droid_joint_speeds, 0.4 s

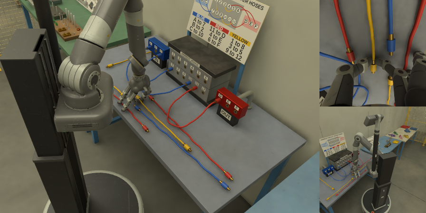R joints -56 44 -3 131 -61 -6 -84, 294 336 22, 4 14 -99, -92 -38 -9, 4, tips 0 -13 175, 30 114 166, 0 14 175, -30 111 168. Torso joints 866. Base. Camera 228 -830 1026, 11 73 -67, 99 -10 5

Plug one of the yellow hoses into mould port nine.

[0.94, 0.00, 0.93, -0.06, -0.35, 0.70, -0.32, 1.00, 0.000, -0.005, 0.003, 0.000, -0.024, 0.013, 0.000, 0.007, 0.008, 0.000, -0.004, 0.004, 0.000, 0.000, 0.000, 0.000]
